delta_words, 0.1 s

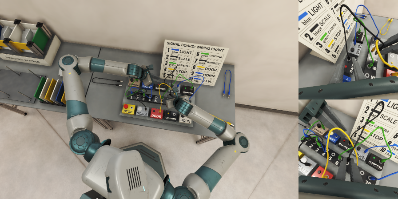R 138 1020 403, -15 82 56, 97 0 26, 12. L 66 1024 520, 62 77 16, 32 -6 -95, 28. Base. Camera 1157, 0 94 35, 100 0 0

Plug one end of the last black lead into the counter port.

R left 1 down 35 away 4 tipaway 0 close 12 L left 14 up 66 near 3 tipnear 11 ccw 10 tipright 4 B500500500
